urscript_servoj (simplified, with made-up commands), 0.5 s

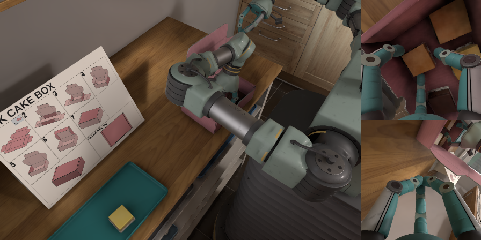R joints 77 70 -71 86 -71 88 85, 502 -322 1013, 14 80 -58, 10 58 81, 0, tips 0 -3 146, 2 7 147, -8 4 146. L joints 94 1 -99 100 -129 123 49, 409 -7 900, 3 32 -95, 99 -11 0, 61, tips 0 34 147, 35 -20 147, -36 -20 146. Torso joints 324. Base. Camera 103 619 1686, 37 -50 -78, -79 -61 1
right: servoj([1.3523, 1.2262, -1.2438, 1.5078, -1.2350, 1.5332, 1.4825])
right: rq_move(255)
right: set_thumb([0.000, -0.003, 0.146])
right: set_index([0.002, 0.007, 0.147])
right: set_middle([-0.008, 0.004, 0.146])
left: servoj([1.6481, 0.0211, -1.7346, 1.7435, -2.2549, 2.1434, 0.8582])
left: rq_move(146)
left: set_thumb([0.000, 0.034, 0.147])
left: set_index([0.035, -0.020, 0.147])
left: set_middle([-0.036, -0.020, 0.146])
set_torso([0.324])
set_base([0.000, 0.000, 0.0000])

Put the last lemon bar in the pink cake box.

right: servoj([1.3531, 1.2257, -1.2436, 1.5102, -1.2355, 1.5313, 1.4854])
right: rq_move(195)
right: set_thumb([0.000, 0.020, 0.130])
right: set_index([-0.025, -0.015, 0.120])
right: set_middle([0.022, -0.012, 0.122])
left: servoj([1.7445, -0.1766, -1.9320, 1.5334, -2.2144, 2.2665, 0.7140])
left: set_thumb([0.000, 0.033, 0.146])
left: set_index([0.036, -0.020, 0.147])
set_base([0.000, 0.000, -0.0001])
